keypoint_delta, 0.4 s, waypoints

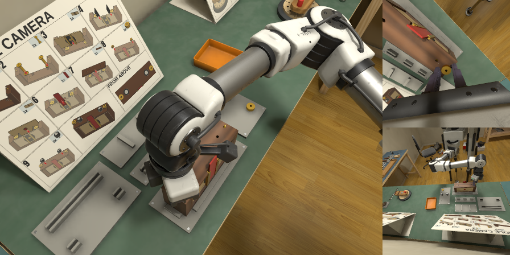R -24 534 201, 0 100 0, 33 0 -94, 28. Camera 636, 1 85 53, 100 -1 0

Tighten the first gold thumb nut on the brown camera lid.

R500500500500500492499500507
